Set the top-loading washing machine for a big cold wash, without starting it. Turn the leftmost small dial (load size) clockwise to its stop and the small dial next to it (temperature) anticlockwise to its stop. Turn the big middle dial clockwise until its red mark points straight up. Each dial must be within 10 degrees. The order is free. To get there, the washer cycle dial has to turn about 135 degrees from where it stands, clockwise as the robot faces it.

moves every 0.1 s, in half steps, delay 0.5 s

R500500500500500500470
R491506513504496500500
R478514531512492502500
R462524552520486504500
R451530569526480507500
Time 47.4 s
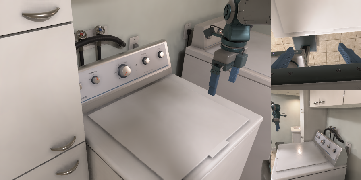C531 R572599415501600500573500568110e576523329

R443532579528476506500
R441532584531476506500
R441532584531478506500
R442532582532478508500
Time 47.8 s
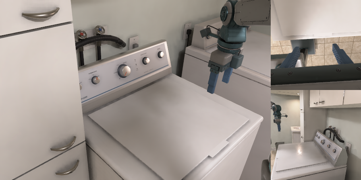C531 R569601419500600505571496571080e576523330

R442532582532476508500
R443532580533476507500
R441530579533476507500
R441530579533478507500
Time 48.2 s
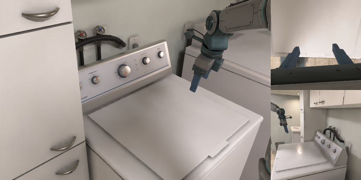C531 R558608436493597525558484580080e574523337

R440530581531478506500
R438530580530476507500
R439532578532476508500
R442530578533476507500
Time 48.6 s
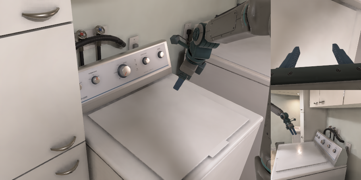C531 R545615452482589543546469583080e572525347

R440530577531476506500
R437528577530476507500
R437530577532476508500
R440528577532478508500
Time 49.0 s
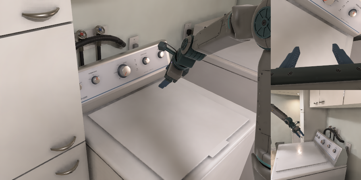C531 R532621469470577556534453582080e571530361

R439528574532478508500
R436528572532476508500
R445524563528478506500
R457518549522484505500
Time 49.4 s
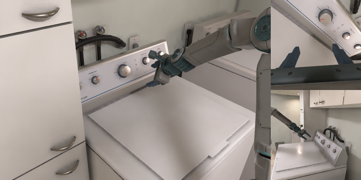C531 R520628484456562565522438575080e582541380

R473510529515490506500
hold
hold
hold
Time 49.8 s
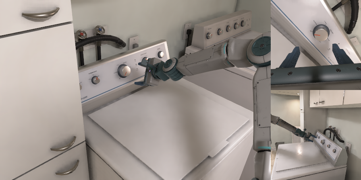C531 R507634499442545568515424563080e593563400

hold
hold
R485506528
R470514554
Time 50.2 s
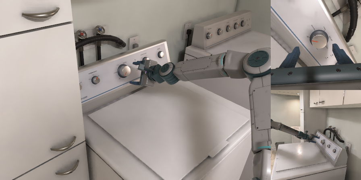C531 R502636505437537568513419557080e596577408

R461522563
R465520552
R470514538
R476514528
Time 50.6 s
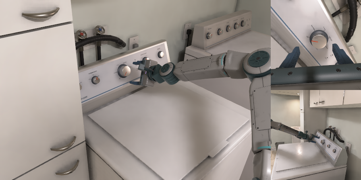C531 R502636505437537568513419557080e596578408

R487508516
R495502504
hold
R500502500501500498467
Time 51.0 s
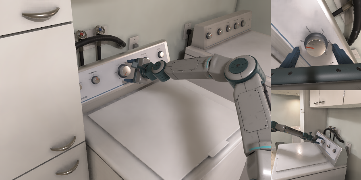C531 R495640517437537568513419557080e586586413

hold
hold
hold
R500498500495502504500
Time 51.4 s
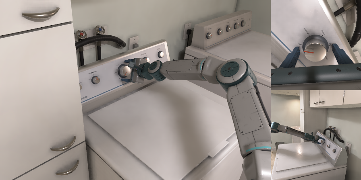C531 R492641519437537568513419557080e581590415

R500498500480512521493
R500498500461524542500
R500498500444534561500
R500498500436540572500
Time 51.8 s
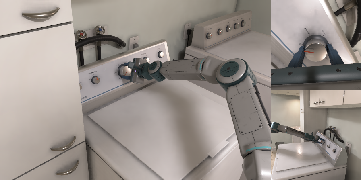C531 R492642520437538568513419557054e581590415

R500498500431542576500
R501500498430542578500
R499500497430542578500
R499500497431542576500
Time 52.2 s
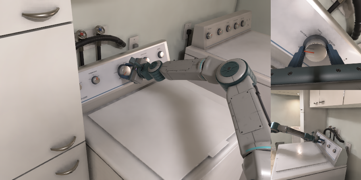C531 R492641520438538568536436568054e581590415

R499500497431542576500
R499500497431542576500
R499498497433540573500e511514504
R497498496439536567500
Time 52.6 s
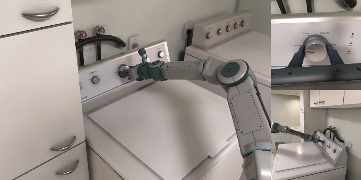C531 R492641520437538568575504566054e582590415

R497498496456526547500
R497498496477514526526
R497498496490506510500
hold
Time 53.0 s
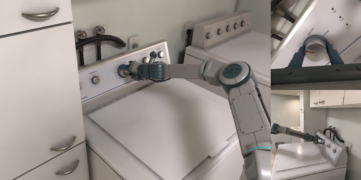C531 R492642520437537568567570523054e583592416

hold
hold
R502500501
hold
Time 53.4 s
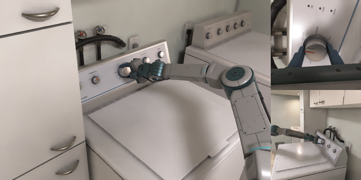C531 R492642520437538568544589491068e585596416

hold
hold
hold
R512494486
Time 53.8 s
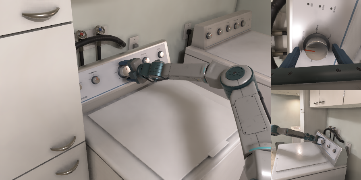C531 R492641519437538568544589491080e585595416

R521488470
R510484453505498496500
R481486439508494490500
R452490433511492488500
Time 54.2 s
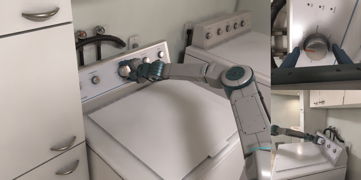C531 R492641519437538568544589491080e585595416

R436492433512492486476
R428498436512492486500e478512506
R422498439512492486500e466510509
R419504444512492486500e454508509
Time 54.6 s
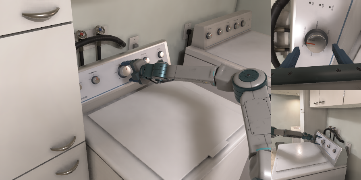C531 R494639512438538569546589493080e594597416

R418504453512492486500e443500508
R429508471510494490500
R447508492508496493500
R466514509505498496500
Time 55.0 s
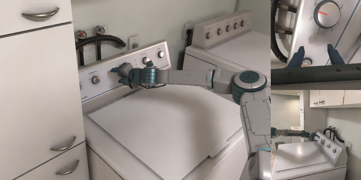C531 R481637499437538568554584503056e594599416

R474514518
R486508513
hold
hold
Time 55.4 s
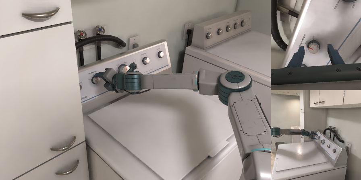C531 R465638491437538568561578513056e583600418

R500500500500500500469
hold
hold
hold
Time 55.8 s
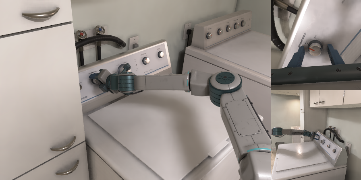C531 R461641493437538568562577514056e576602418

R502502501502498496500
R502502501519488478500
R502502501537478457500e487458491
R502502501556468439500
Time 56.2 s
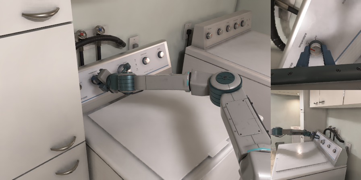C531 R460640493437537568562577515029e576602418

R502500501563462430500
R502500501564462428500
R502500501560464432500
R502500501544474453500e476464485
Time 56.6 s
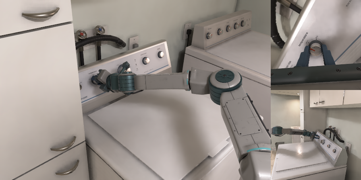C531 R460640493437537568568569525029e576600418

R502500501524486472527e490484492
hold
R498498499504498497500
hold
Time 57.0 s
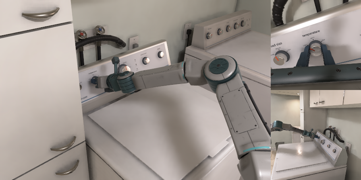C531 R461640493437537568576511564029e570587414

R500500500
hold
hold
R509494487
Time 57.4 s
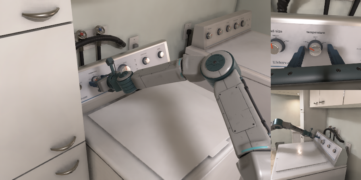C531 R461641493438538568569487571056e566582412

R519488474501500498500
R513482459507496492500
R496484450512492486500
R470490443518490480500
